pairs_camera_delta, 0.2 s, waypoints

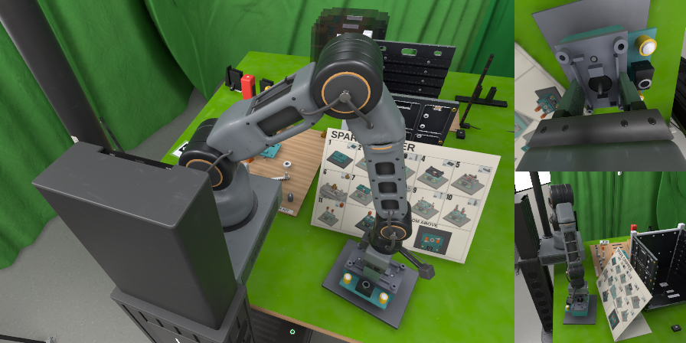R 293 228 815, 7 70 71, -58 61 -54, 55. Base. Camera 851, -7 -70 -71

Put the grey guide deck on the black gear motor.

position x=+0 y=+1 z=+1 rotation rx=+0.0 ry=+0.0 rz=-0.1 grip=+11 | base forward=+0 left=+0 turn_left=+0.0
